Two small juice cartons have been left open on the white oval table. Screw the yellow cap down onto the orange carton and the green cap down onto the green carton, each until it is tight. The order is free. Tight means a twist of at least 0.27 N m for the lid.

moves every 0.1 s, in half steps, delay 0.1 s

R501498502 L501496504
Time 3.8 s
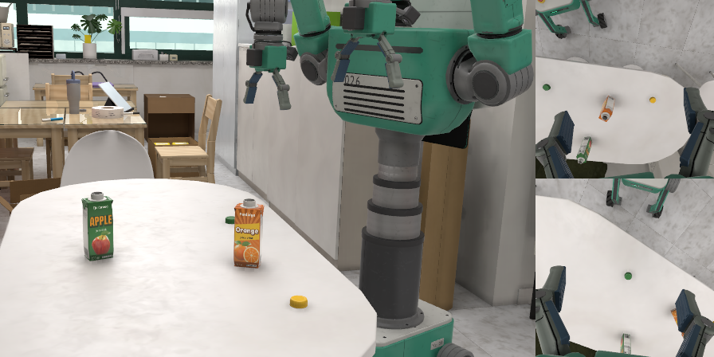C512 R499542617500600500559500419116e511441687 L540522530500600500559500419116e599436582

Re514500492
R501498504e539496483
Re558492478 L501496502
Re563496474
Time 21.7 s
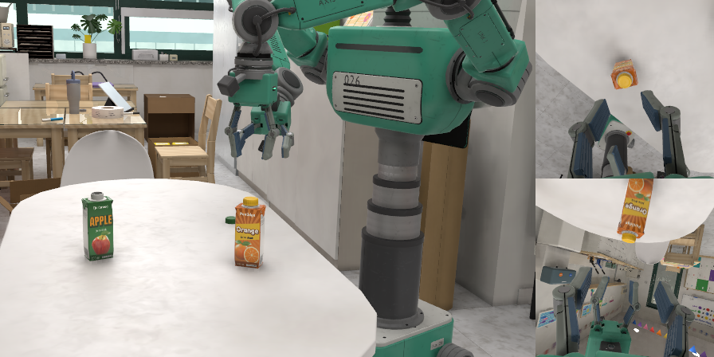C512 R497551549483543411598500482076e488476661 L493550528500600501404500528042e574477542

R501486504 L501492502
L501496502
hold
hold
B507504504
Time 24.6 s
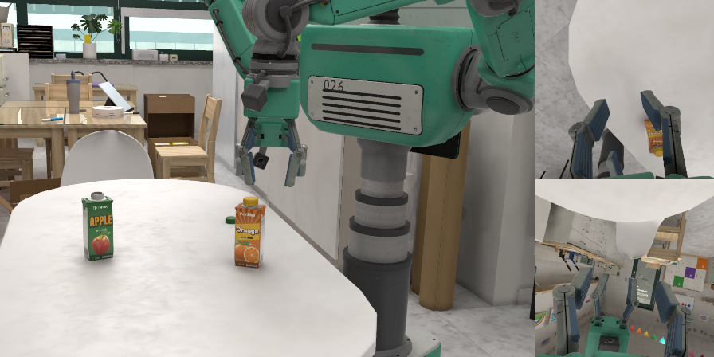C512 R500552497503545411600500503074e470473605 L499550472500600505400500502051e577477499

R478518607526468503500 L472496539524452502500
R479522617531460505500 L471496537527448505500
R481524616535456507500 L473494533527446507500
R483526612535454511500 L477494528525446510500
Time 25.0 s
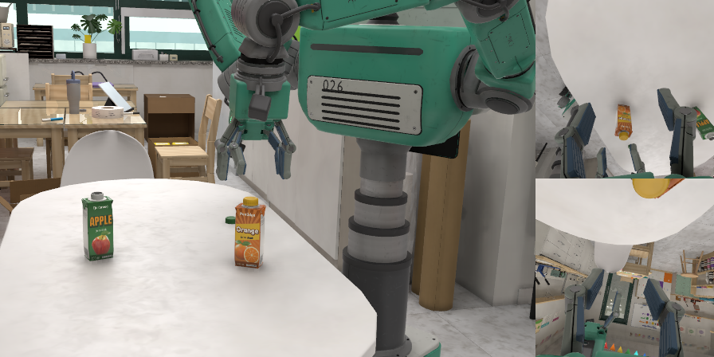C512 R496556519522562425596500528052e459466619 L493550479493598521406500467076e575480499

R482526606536452515500 L479496528525446514500
R484526602536452519500 L480496526524446516500
R483526598534452521500 L478494526522446518500
R481528598532452523500 L478494526520446520500
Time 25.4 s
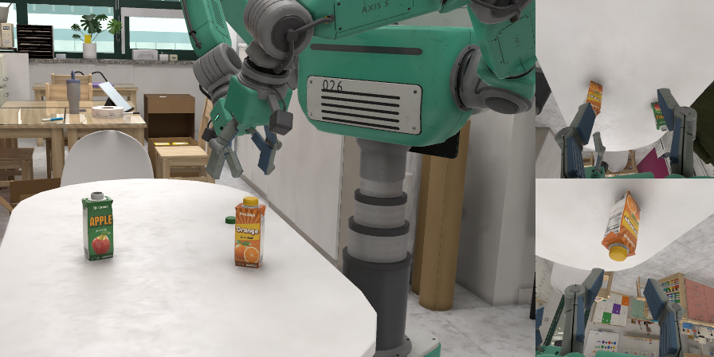C512 R492562539534581451581501558052e459460626 L488549484473591530425500434076e581479496

R481530596531452525500 L478494524518446520500
R481530596527452530500e536476495 L480494524516446523500
R479534598525452532500e541474490 L478492524514446525500
R480536602521452532500e545476488 L480494524510446525500
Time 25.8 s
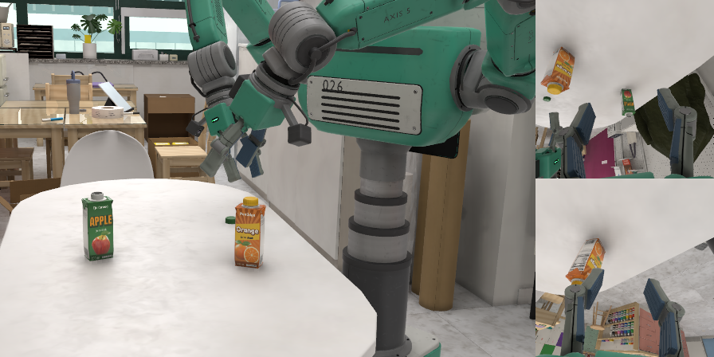C512 R488569559529593479558501582052e465455627 L484549488448582526456500410076e589475495

R478540605519454532500 L478492524509448527500
R476548605517454532500 L478494524505448528500
R478552603513458533500 L476494524503446528500
R479556594509464529500 L476494524501446526500
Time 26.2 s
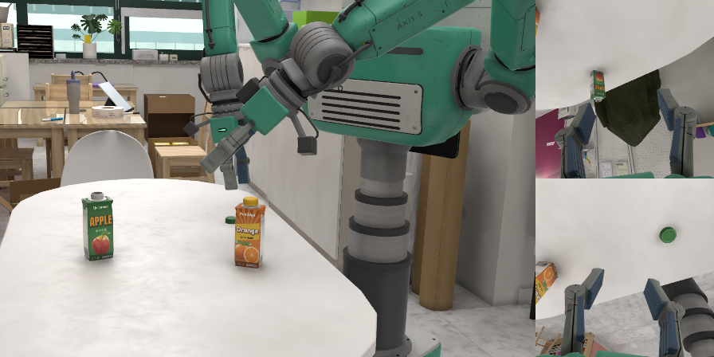C512 R484579579511599496529500596052e475451624 L479549493428569506492500400076e590466501

R482554582506472523500 L476492524499446528500
R488548559503484514500 L474492527495446527500
R492538537501492506500 L472494527493446527500
R496522518500498502500 L473494529490450523500
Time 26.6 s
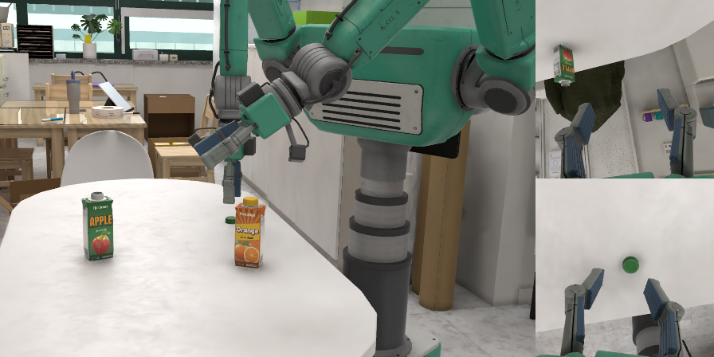C512 R481589592501600499516501599052e484453615 L474548498420554475530501405076e575456520

L475494529490456521500
L476494526489466515500
R500496502 L480496524493478509500
L487496515496490504500
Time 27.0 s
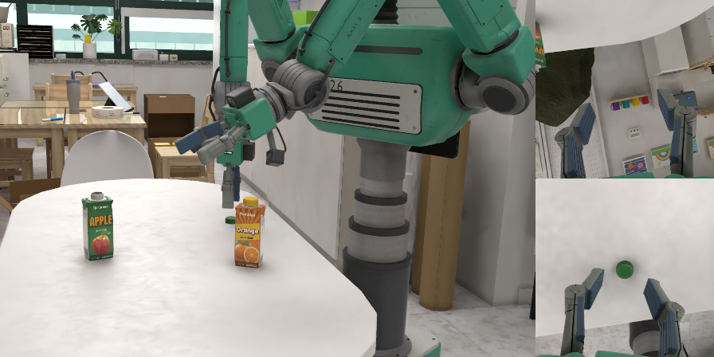C512 R481590593500600500516500599052e484454614 L469547503423543453552500415076e560455539

L497496506498496502500
hold
hold
hold
hold
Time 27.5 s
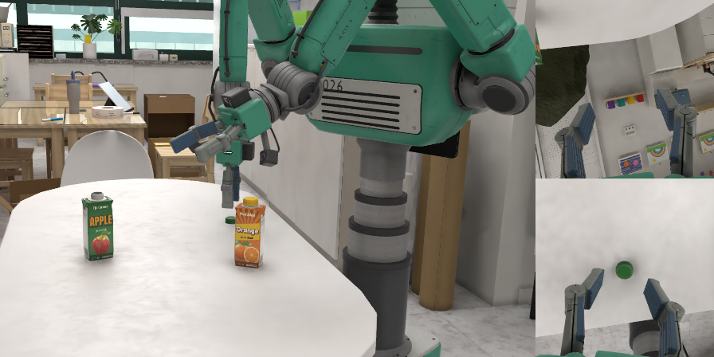C512 R481590593500600500516500599052e484453614 L469547503424542451554500416076e559455541

R504498498
L502498500
hold
hold
hold
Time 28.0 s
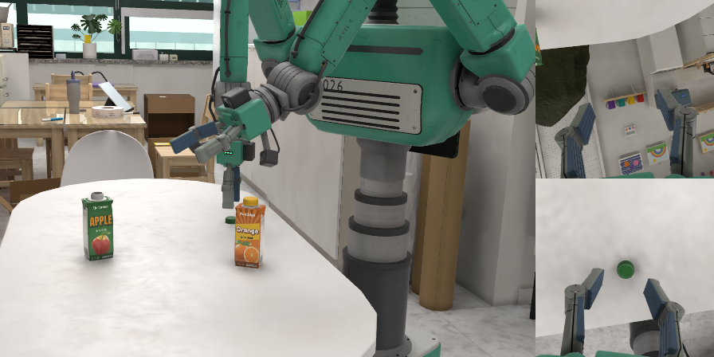C512 R481590593500600500516500599052e484454614 L469547503424542451554500416076e559455541

R504504502
R504514504
R504524504
R502530502
R502528500
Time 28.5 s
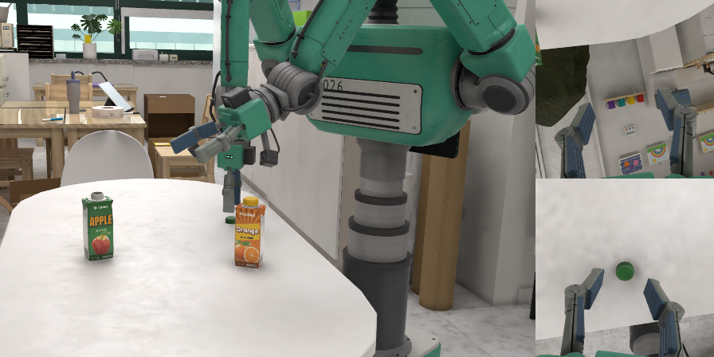C512 R482594593500600500516500599052e485457610 L469547503424542451554500416076e559455541

R502524502
R502516502
R502510502
R500504500
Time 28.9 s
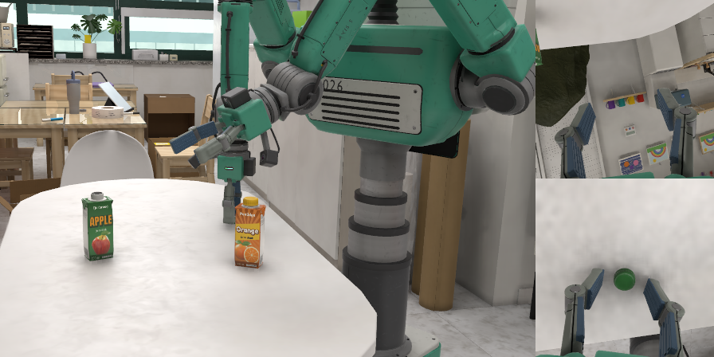C512 R482599593500600500516500599052e485461606 L469547503424542451554500416076e559455541

hold
hold
R502496502500500502460
R502496502500500502460
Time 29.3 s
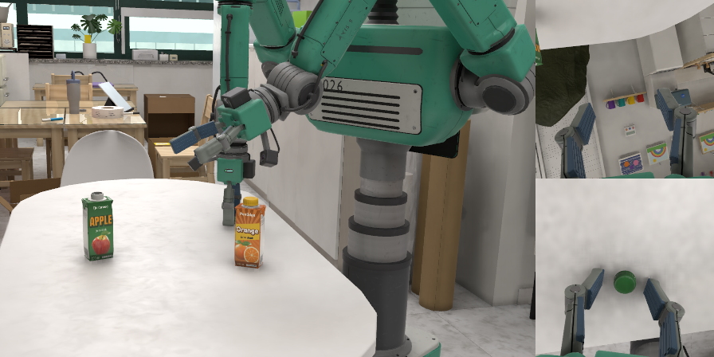C512 R482599593500600500516500599052e485461606 L469547503424542451554500416076e559455541

R502498500500500500460
R502498500500500500460
R502498500500500500473
R502498502
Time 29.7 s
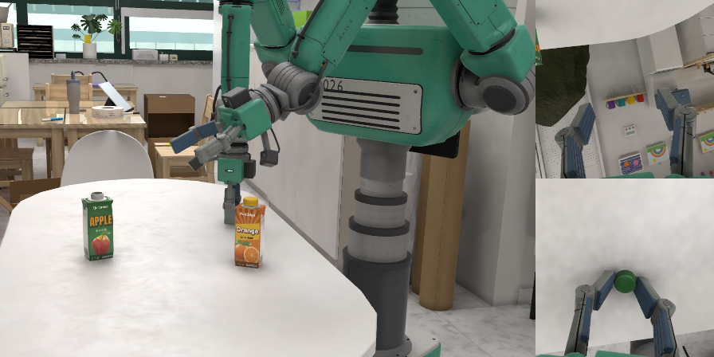C512 R482599593500600500516500599027e486461605 L469547503424542451554500416076e559455541

hold
hold
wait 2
R500470500
R495438494500498500500
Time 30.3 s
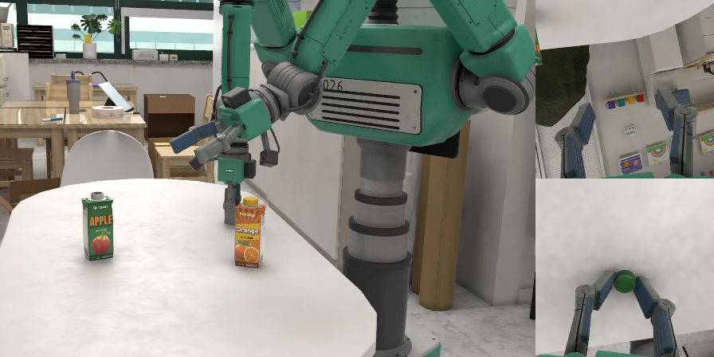C512 R482599593500600500516500599026e486460607 L469547503424542451554500416076e559455541

R480408480500492500500
R464398463500484500500
R446404445500476500500
R433416430502468500500e432494563
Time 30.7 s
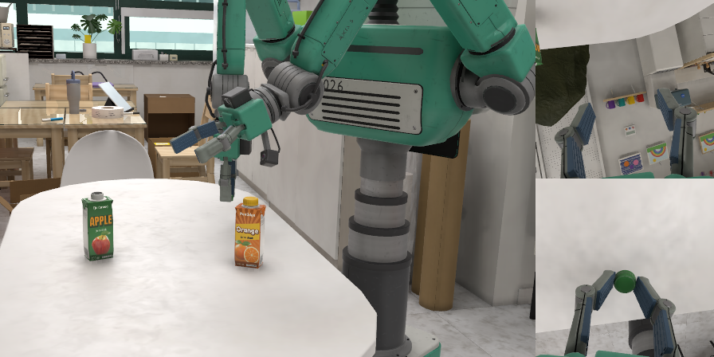C512 R477581588499600500508500600026e478449624 L469547503424542451554500416076e559455541

R424434419502462500500e427518537
R417446414500458500500e427534515
R415458412500456500500e430546499
R413466410498456500500e436556486
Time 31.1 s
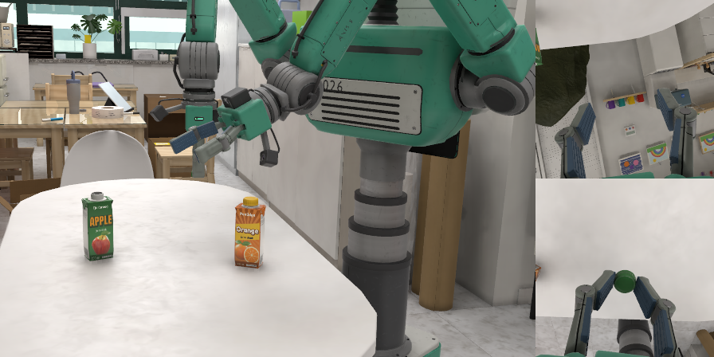C512 R461568571500600500481500598026e464454630 L469547503424542451554500416076e559455541

R415474408498456500500
R415478408498456500500 L502496500
R413484408500458502500
R413490408498462502500 L500498502
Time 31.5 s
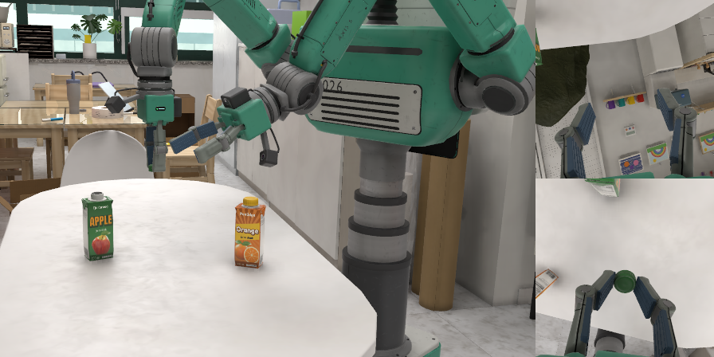C512 R440563550501600501448500586026e454468624 L468547503424542451554500416076e559455541

R421496413498470502500 L489504515e491512489
R430500422498476502500 L477510530e484520483
R446502439498484502500 L464520548e474534478
R463504455 L455528559e467546473
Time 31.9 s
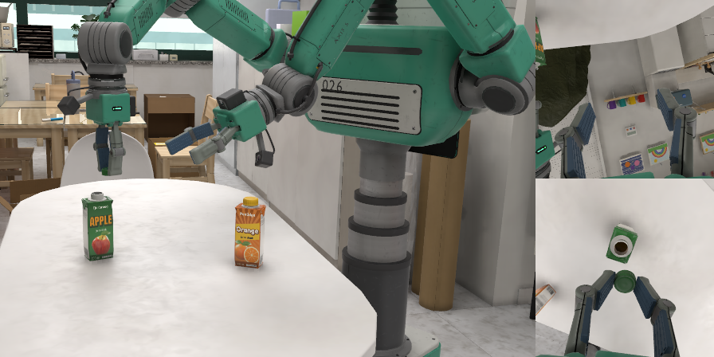C512 R426563536501600501435500576026e451485612 L465549507424542451554500416076e556459539

R484502477 L452536567e464558463
R497498492 L452538567e460568464
L456542565e459572470
L456544563500502502500e459582468
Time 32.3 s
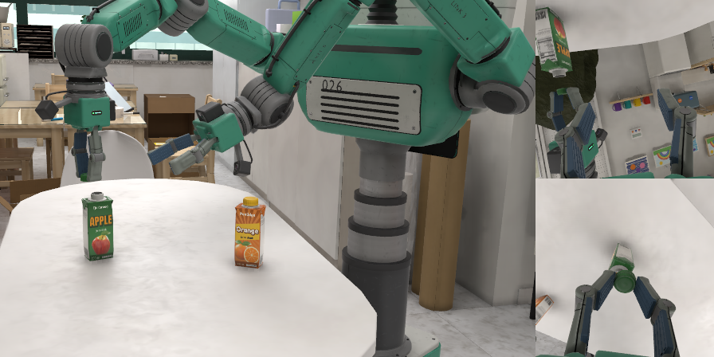C512 R422564531500600500434500575026e452488609 L455557520424542451554499416076e548471534

L456548561e457588474
L453550557e459596476
L451552553e461608476
L452554545e466614479
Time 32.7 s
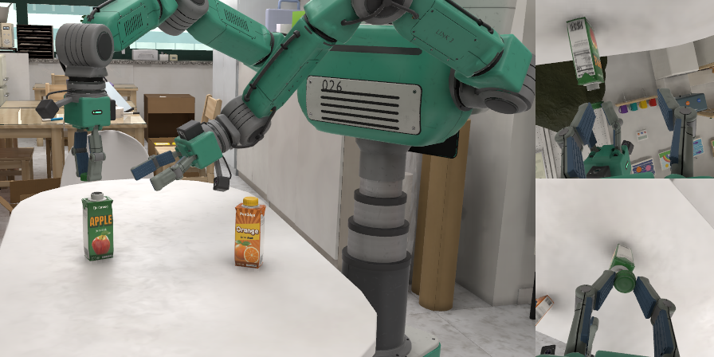C512 R422564531500600500434500575026e452488609 L445568532424542451554500416076e540489529

L455554533e471606491
L458550520e476598498
L465538507e484576502
L476526498e492556499
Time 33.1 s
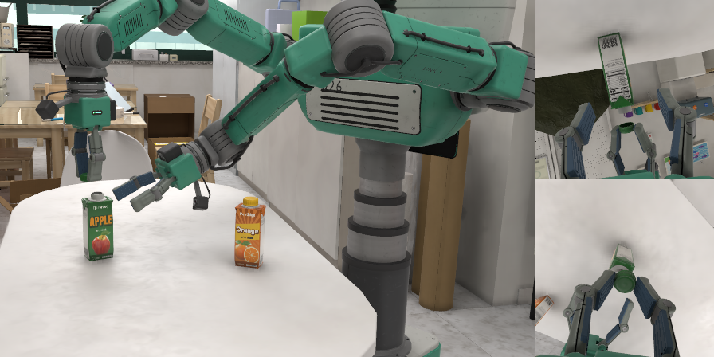C512 R422564531500600500434500575026e452488609 L434580538424542451554500416076e535508529

L489512495e498532496
R504496500 Le500516496
L502496500
hold
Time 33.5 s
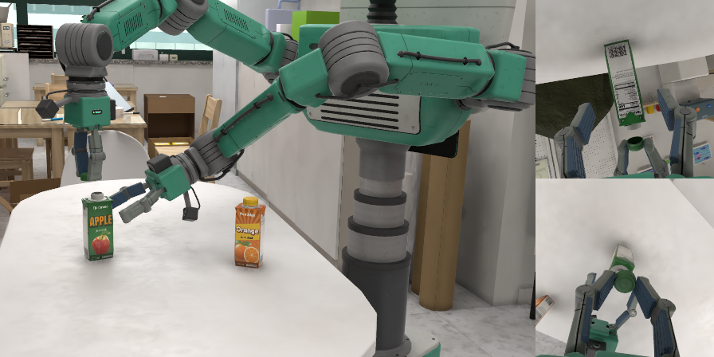C512 R422564531500600500434500575026e452488609 L433582538423542451554500416076e535512528

L502496500
hold
hold
R504494502 L504496500
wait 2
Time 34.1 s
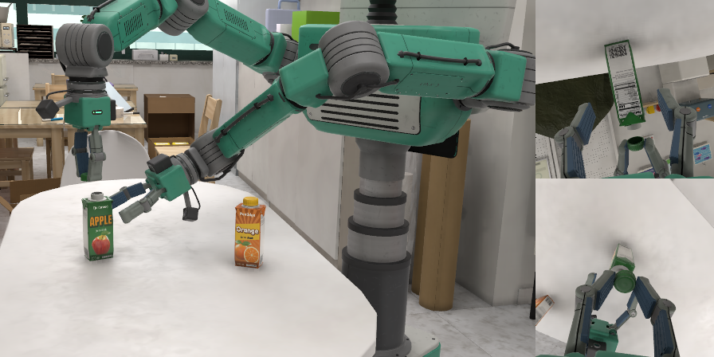C512 R422564531500600500434500575026e452488609 L433582538423542452553500415076e535512528

hold
L495500488
L484504479500502500500
L469512473502504500500
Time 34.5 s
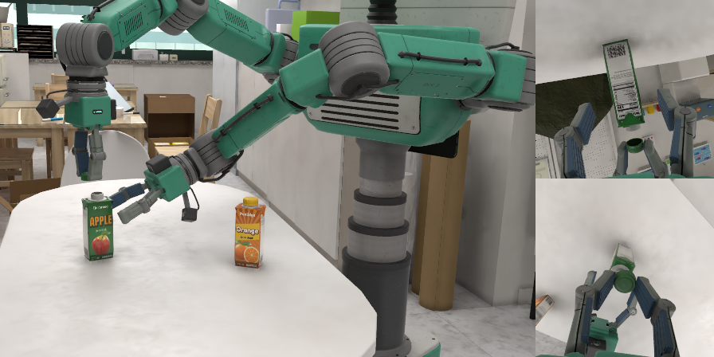C512 R422564531500600500434500575026e452488609 L431583536423542452553500415076e535513528

L461518472
L470516477500502500500
L483508488
L494500497
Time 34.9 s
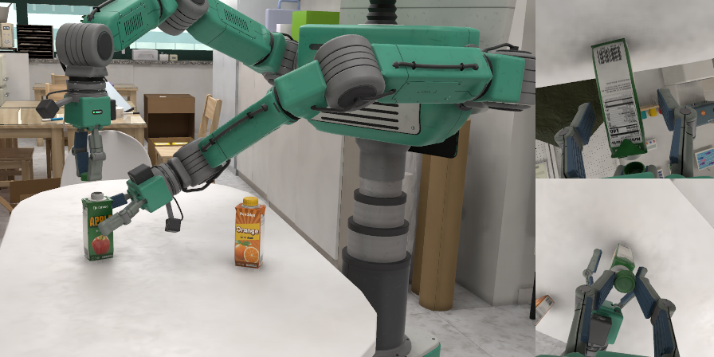C512 R422564531500600500434500575026e452488609 L424586531423543453552500414076e533518530

hold
hold
L504496500500500500460
L504496500500500500460
L504496500500500500460
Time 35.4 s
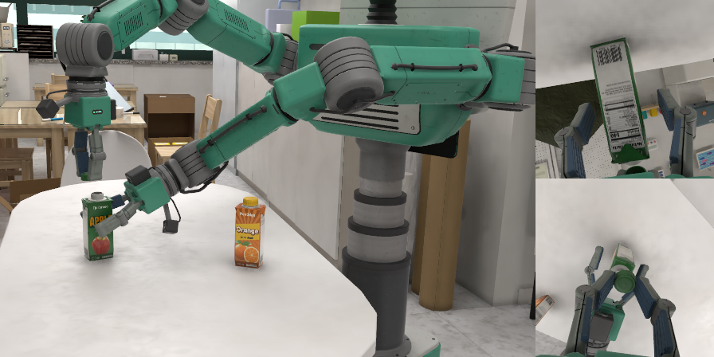C512 R422564531500600500434500575026e452488609 L424586531422543453552500414075e533518530

hold
L502496500500500500473
hold
hold
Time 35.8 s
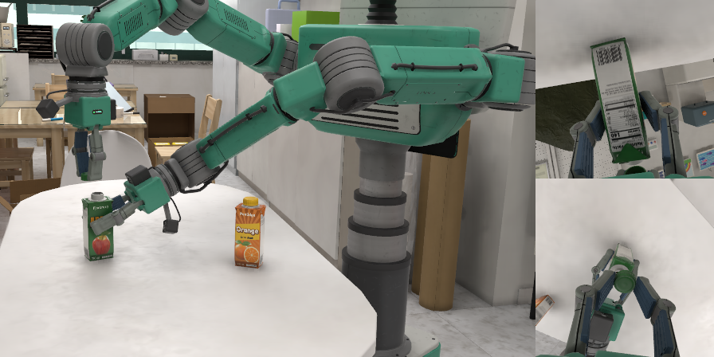C512 R422564531500600500434500575026e452488609 L424586531423543453552500414037e533518530

hold
hold
hold
hold
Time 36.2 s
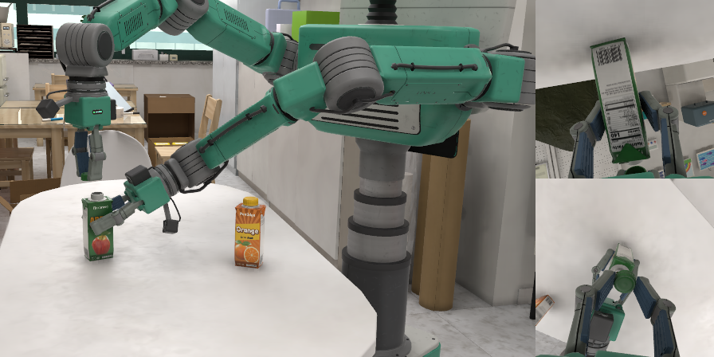C512 R422564531500600500434500575026e452488609 L424586531423543453552500414037e533518530

hold
R506498501
R508500503
R511502505
R511504505
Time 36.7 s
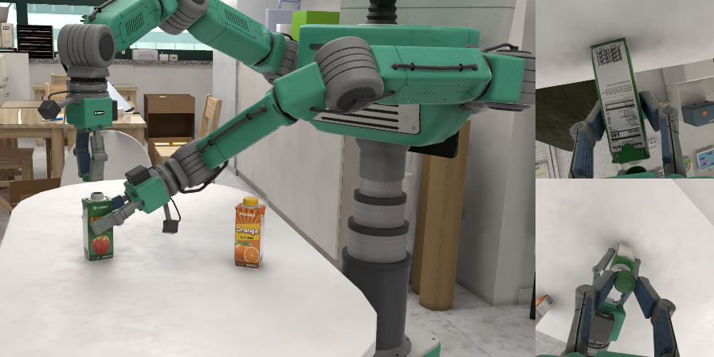C512 R423564532500600500434500575026e452488609 L424586531423543453552500414037e533518530

R512506503
R512506503
R510506503
R506506503
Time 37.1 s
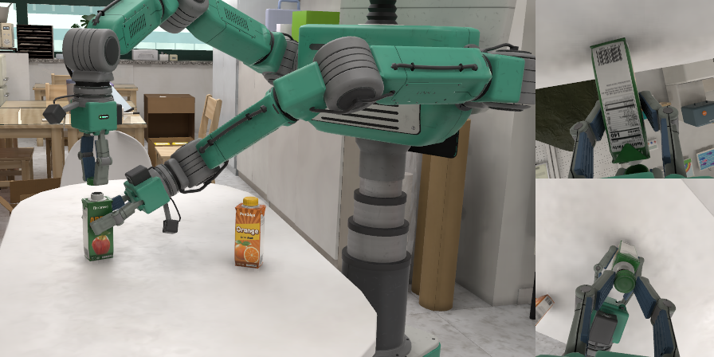C512 R425566532500600500434500575026e452487610 L424586531423543453552500414037e533518530

R506508501
R506508501
R506508501
R504508502
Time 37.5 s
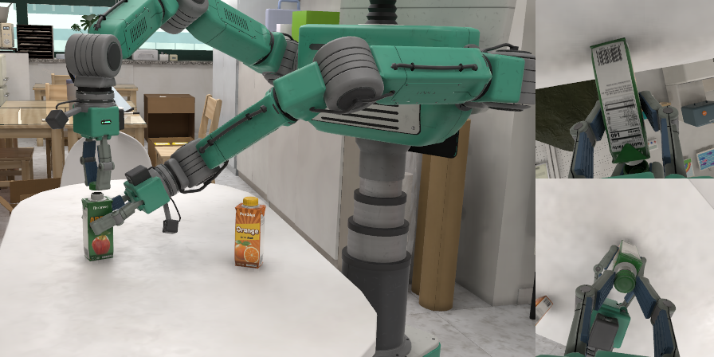C512 R425569532500600500434500575026e452488610 L424586531423543453552500414037e533518530

R502508502
R502508502
R502508502
R504506502
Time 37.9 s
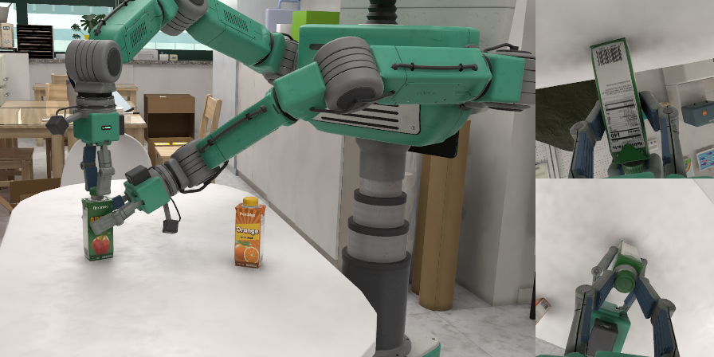C512 R425571532500600500434500575026e451489609 L424586531423543453552500414037e533518530

R504502500
hold
hold
R504500502500528500500
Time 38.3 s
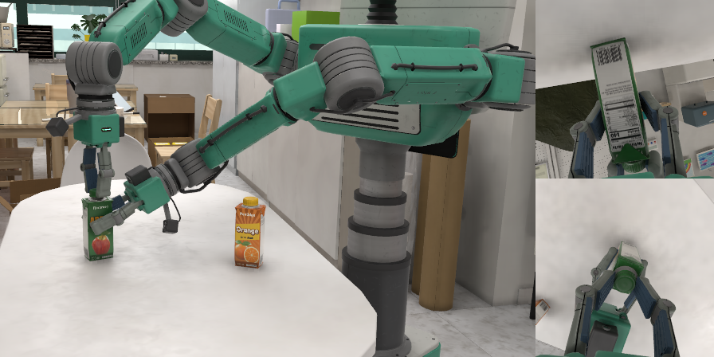C512 R425571532500600500434500575026e451489609 L424586531423543453552500414037e533518530

R504502502500560500500
R504502502502588500500
R504502502502606500500 L504496500500500502500
R504502502500616500500
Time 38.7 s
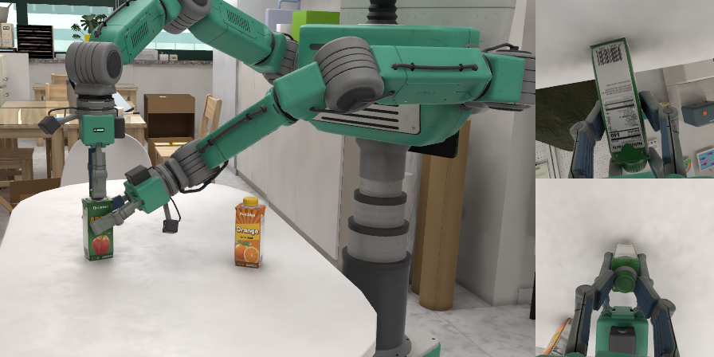C512 R425571532500600500483500598026e454487607 L424586531422543454551500414037e533518530

R504502502500618500500
R504502502502616500500
R504502502502616500500
R504502502500618500500
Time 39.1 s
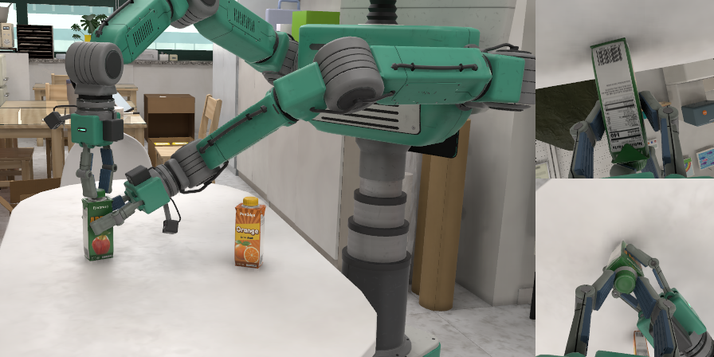C512 R425571532500600500560500580026e459485604 L424586531422542453551500414037e533518530

R504500504500618500500
R504500504500616498500
R504500504502618498500
R504500502502618500500
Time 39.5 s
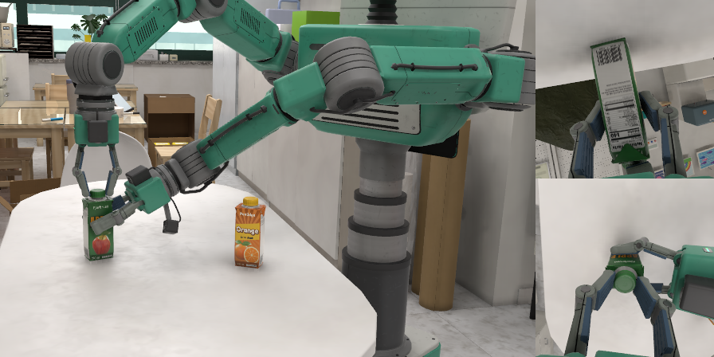C512 R425571532500600500599500510026e464484602 L424586531422542453551499414037e533518530

R504500502502616500500
R504500502500618500500
R504500504500618500500
R504500504500618500500
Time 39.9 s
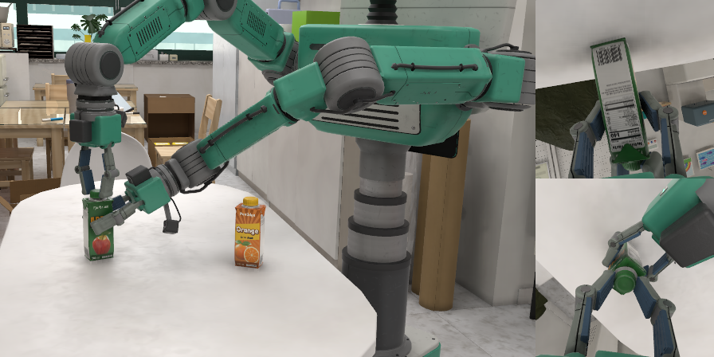C512 R425572532500600500575500434026e469483598 L424586531422542453551500414037e533518530

R504500502500616500500
R504500502500618498500
R506500501500618498500e505516489
R506500501500618500500e494512497
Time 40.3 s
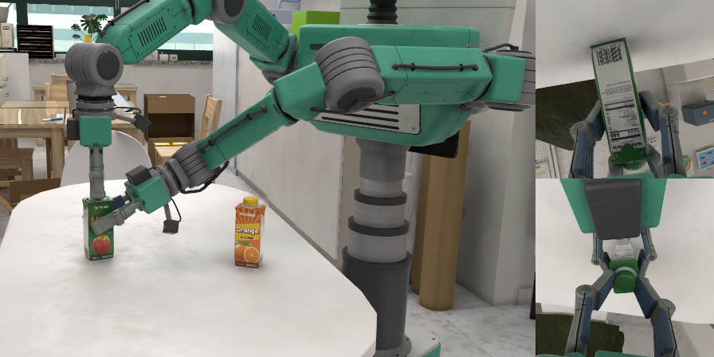C512 R425572532500600500503500400026e473484596 L424586531422542453551500414037e533518530

R506500501500614500500
R504500502500596498500e494512497
R504500502500578498500e490512499
R504500502500568500500
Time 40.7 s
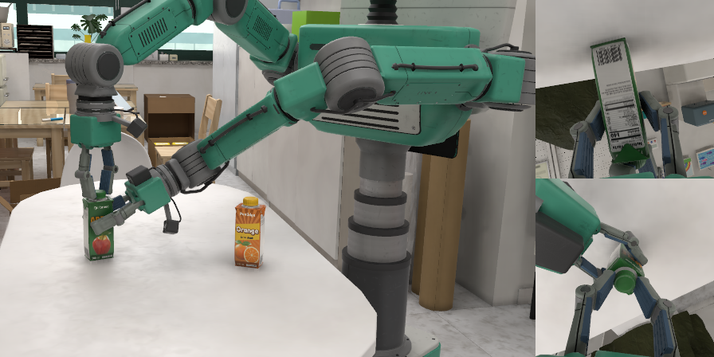C512 R425572532500600500440500420026e473484596 L424586531422543454551500414037e533518530

R504500502500566500500e492512499
R506500499500568500500
R504500500500568500500e492512499
R504500502500568500500
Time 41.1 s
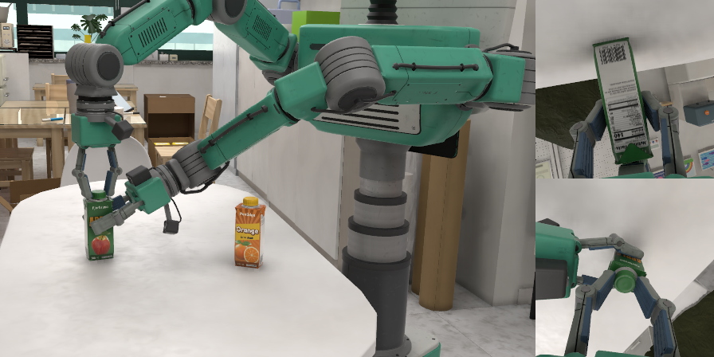C512 R426572532500600500409500458027e473484595 L424586531421542456549500413038e534518530

R502500502500566500500e496512496
R502500502500546500500
R502500502500522500500
hold
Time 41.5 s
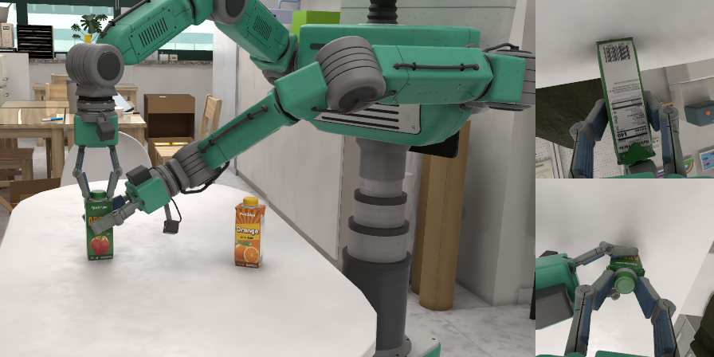C512 R426572532500600500402500481027e473484595 L424586531421542455550500413038e534518530

R502500504
R502496502500500500500
hold
hold
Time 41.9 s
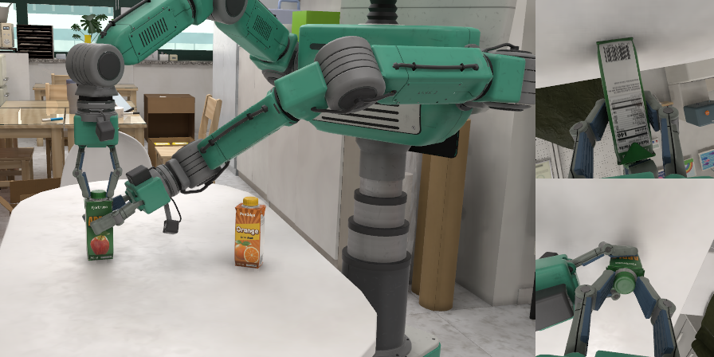C512 R426572532500600500402500480027e473484595 L424586531422543455550500414038e533518530

hold
R504496502500500500500
hold
hold
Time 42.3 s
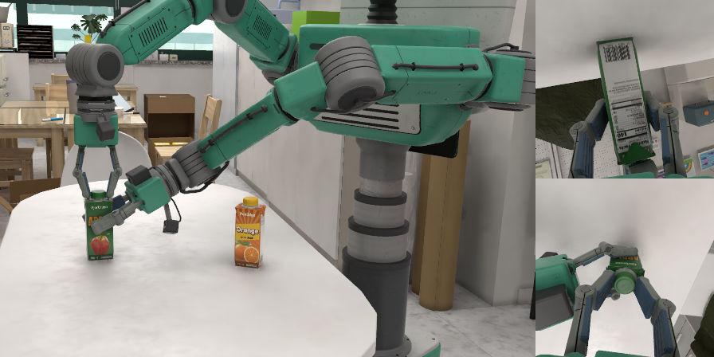C512 R426572532500600499402500479027e473484596 L424586531422542454551500414038e533518530

hold
R502496502500502500515 L502496498500498500538
R502498502502504500500
R502500504502508500500 Le500516498
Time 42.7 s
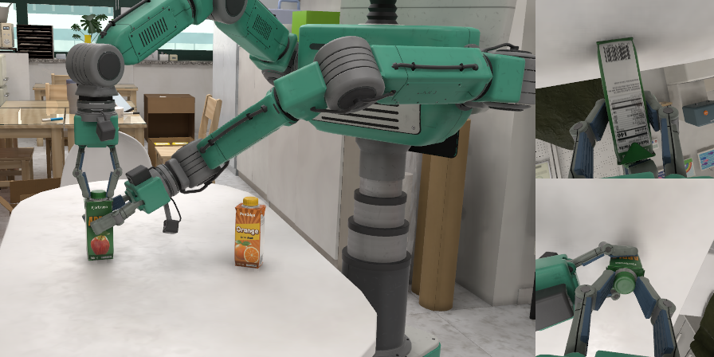C512 R426572532500600500402500480027e473484595 L424586531422542454551500414042e533518530

hold
L504498502
hold
hold
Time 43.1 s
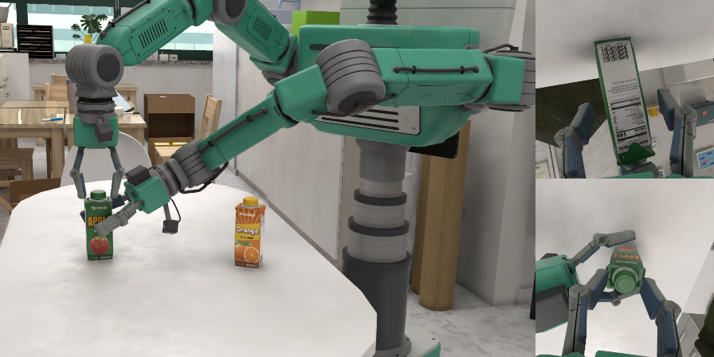C512 R426572532500600500402500483042e473484595 L424586531422543453551500414076e534519529

hold
hold
hold
hold
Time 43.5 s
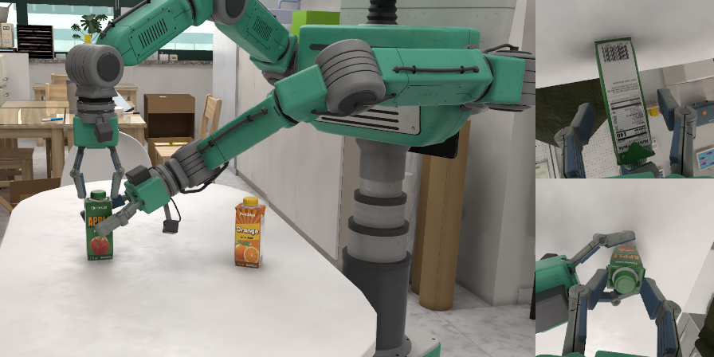C512 R426572532500600500402500483042e473484595 L424586531422542453551500414076e534519529

L502498502
hold
hold
hold
R502484500 L521486512
